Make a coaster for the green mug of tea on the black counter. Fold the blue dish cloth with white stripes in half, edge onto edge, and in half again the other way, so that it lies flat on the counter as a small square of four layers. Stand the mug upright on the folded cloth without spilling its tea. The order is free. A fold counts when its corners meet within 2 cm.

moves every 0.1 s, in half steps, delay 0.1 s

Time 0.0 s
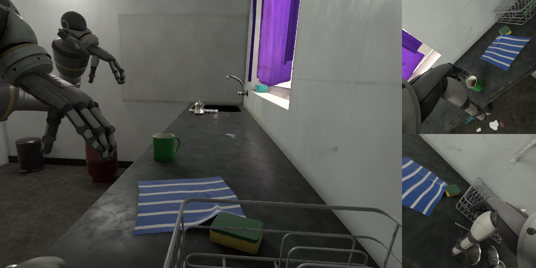C514 R459532337500600500600500493081t513490603i518589604m503589605r489590602l476588586e430515264 L425510456500600500400500506081t513510603i518411604m503410605r489410602l476412586e370533486

hold
Lm500501500
Li498500500m500516499r500509501l500502501
Li496500500m500537488r500536496l502520506
Li496500500m501547468r502554473l505545497
Li497500500m502535463r502544457l506551473
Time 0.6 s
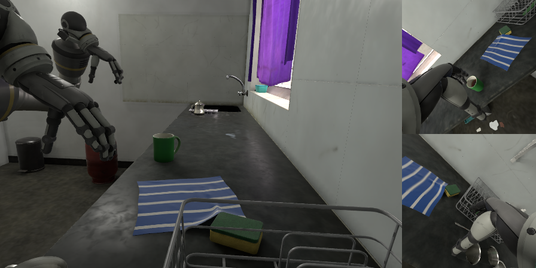C514 R459532337500600500600500493081t513490603i518589604m503589605r489590602l476588586e430515264 L425510456500600500400500506068t513510603i514411604m504448592r490447596l479435591e370533486

Lm501515473r502520462l504532460
Ll501510469
Lm500501495l500500488
Lm500500496r500500498l500500496
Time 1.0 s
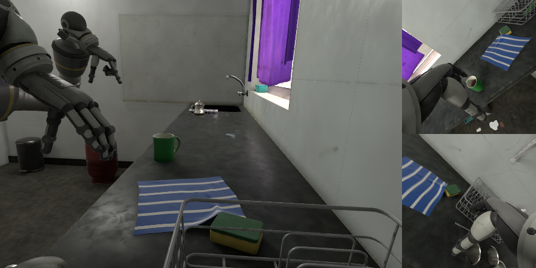C514 R459532337500600500600500493081t513490603i518589604m503589605r489590602l476588586e430515264 L425510456500600500400500506061t513511603i513411604m505463565r491467559l482468552e370533486

Rm500499500 Lr500499497
Ri498500500m500484499r500491501l500498501
Ri496500500m500463488r500464495l502480506
Ri496500500m501453468r502446473l505455497
